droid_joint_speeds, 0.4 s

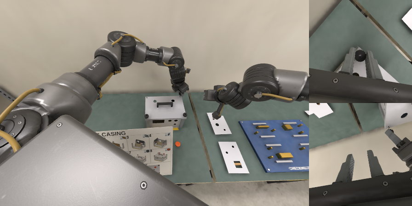R joints 99 13 -106 104 -55 -33 150, 607 -10 287, 60 29 -74, -42 91 0, 30. L joints 89 20 -107 76 -55 -6 -62, 665 146 176, 30 -16 -94, -48 -88 0, 23. Torso joints 894. Base. Camera 116 36 734, 54 31 -78, 49 -87 0

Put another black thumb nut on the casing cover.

[0.00, 0.01, 0.00, 0.01, 0.00, 0.00, 0.00, 0.73, -0.05, 0.00, 0.00, -0.01, 0.05, -0.05, 0.01, 1.00, 0.000, 0.000, 0.000, 0.000]
